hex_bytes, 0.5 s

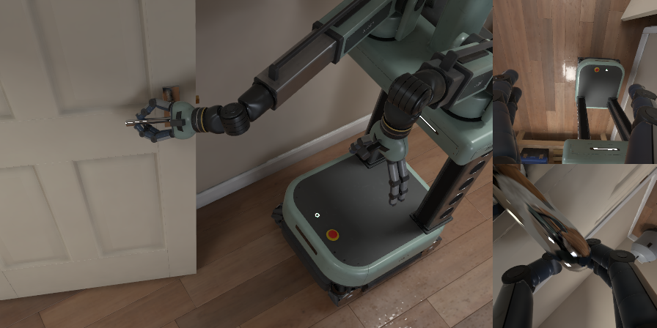R -181 1069 906, -91 35 22, 12 74 -66, 1, tips 0 -12 144, 12 1 144, -12 12 146. L 346 974 710, 0 100 0, -52 0 85, 126, tips 0 75 145, 12 -74 147, -12 -74 147. Camera 2091, 6 80 59, 100 -7 0

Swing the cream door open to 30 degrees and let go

62EA0F7418118B6979FFF8007F680E8008098168007F17F5801801800800800800000800800800800800800800800800
